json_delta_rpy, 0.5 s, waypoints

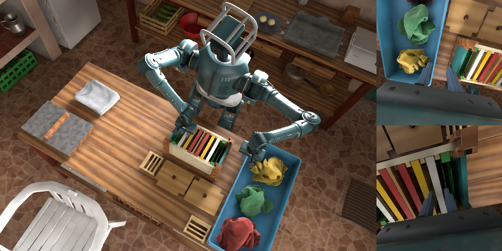R 374 -24 181, 0 0 -100, -1 -100 0, 25. L 402 334 303, 0 0 -100, -1 -100 0, 36. Base. Camera 1020 252 1548, -45 -18 -88, -47 88 6

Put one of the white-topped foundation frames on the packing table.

{"right": {"position": {"x": -0.1, "y": 1.7, "z": -28.1}, "rotation": {"roll": 0.1, "pitch": -0.1, "yaw": 0.0}}, "left": {"position": {"x": -0.3, "y": 0.0, "z": 0.2}}, "base": {"forward": -0.1, "left": -0.2, "turn_left": 0.0}}
